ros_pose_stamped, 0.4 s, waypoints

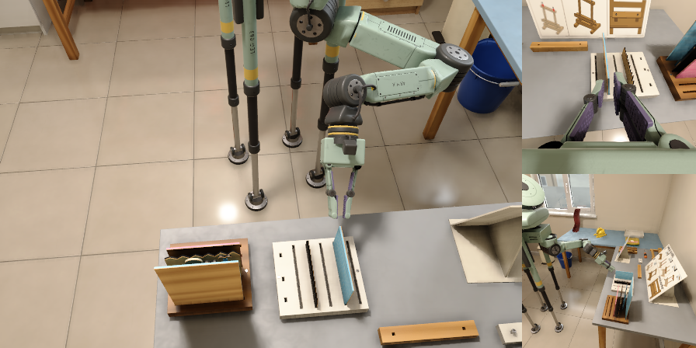R 719 -156 111, 75 -33 -57, -37 -93 5, 15. Base. Camera 1125 -472 924, -55 19 -81, 35 94 -1
pose: {position: {x: 0.7191, y: -0.1565, z: 0.1112}, orientation: {x: 0.873, y: -0.158, z: 0.448, w: 0.110}}
gripper: {position: 0.0150}
base: {forward: 0.0000, left: 0.0000, turn_left: 0.000}

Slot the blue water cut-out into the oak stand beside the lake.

pose: {position: {x: 0.7581, y: -0.1729, z: 0.0701}, orientation: {x: 0.880, y: -0.113, z: 0.453, w: 0.087}}
base: {forward: 0.0001, left: 0.0000, turn_left: 0.000}
